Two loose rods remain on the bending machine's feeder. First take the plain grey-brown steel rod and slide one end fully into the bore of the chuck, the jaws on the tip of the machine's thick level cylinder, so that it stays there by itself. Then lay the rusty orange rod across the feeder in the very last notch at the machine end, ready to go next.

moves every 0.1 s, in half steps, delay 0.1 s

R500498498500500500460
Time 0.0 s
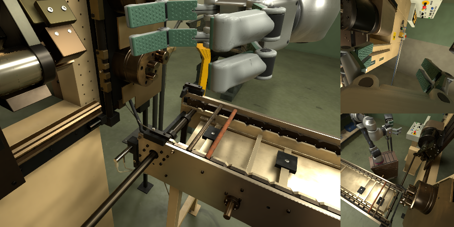C533 R499511298420508441558492419112

R506508509504500499460
R515524527512502497460
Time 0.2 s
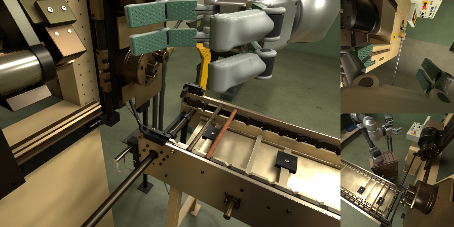C533 R500511299420509441559492419112

R522544552519504494500
R528558569524504490500
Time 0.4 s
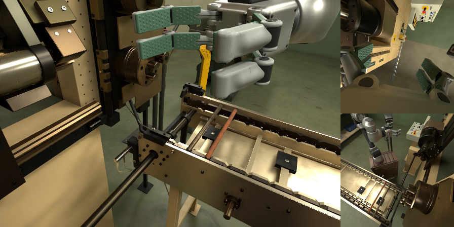C533 R502516304419514443557496418110

R533568579526504490460
R536570582528504489460
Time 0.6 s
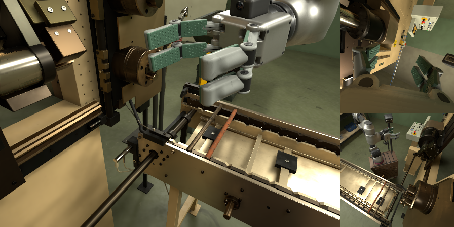C533 R505521310419520445556500417078

R536570582528504489465
R534570583528504489500
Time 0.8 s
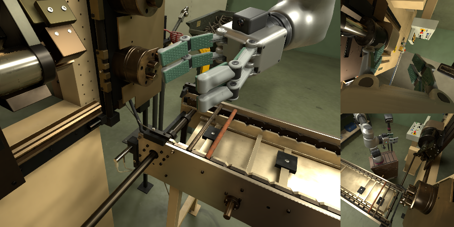C533 R509528319419527449555507417070

R534570583530504489500
R536570582530504489500
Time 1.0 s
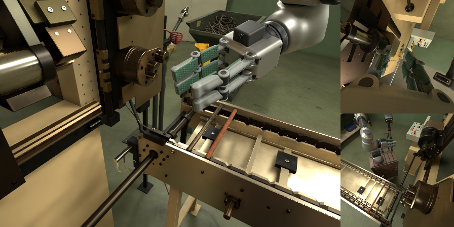C533 R513538330419537454554514417036

R536568582530506489500
R536570582530506489500
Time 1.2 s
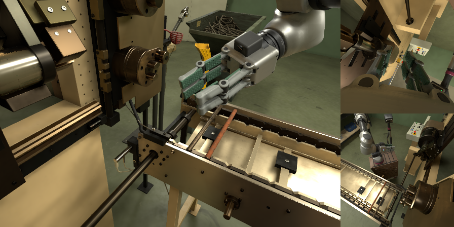C533 R516543336420542458553519418036

R536570584530506489500
R536570584530506489500
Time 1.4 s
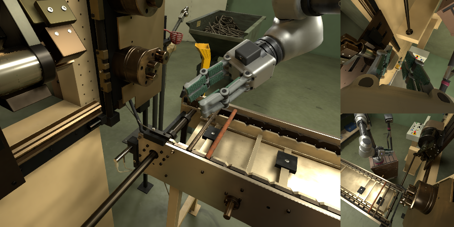C533 R521552347421550466552527419036

R536568582530504489500
R536568582530504489500
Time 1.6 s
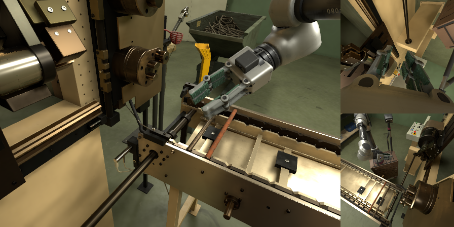C533 R525559356422556472552534422036

R536568584530506489500
R536568584530506489500
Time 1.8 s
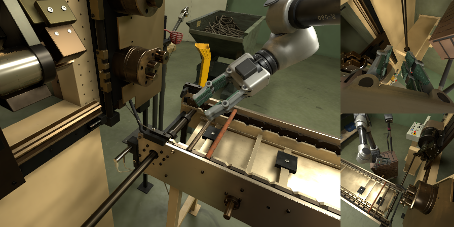C533 R529567365424561479552540425036

R536568584530506489500
R536568584530506489500
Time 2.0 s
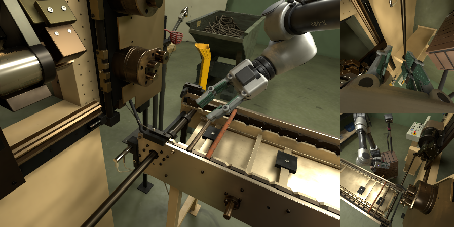C533 R533574374426566487553545428036

R536568584531506491500
R536568584531506491500
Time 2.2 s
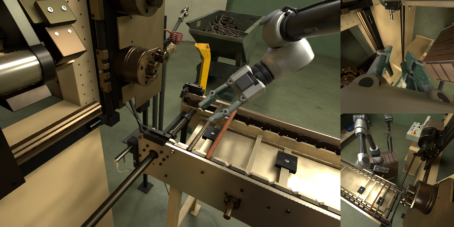C533 R536579380427568493553549431036

R536568584528508489500
R536568584528508489500
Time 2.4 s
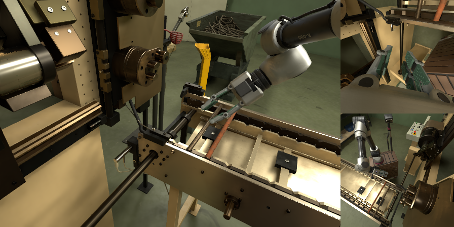C533 R541588391430571503553556436036

R536568584530506489500
R536566584530506489500
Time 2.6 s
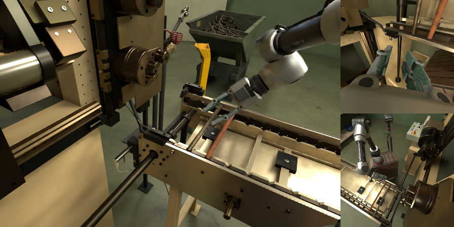C533 R543594398431572509554559439036

R536566584530506489500
R536566584530506489500
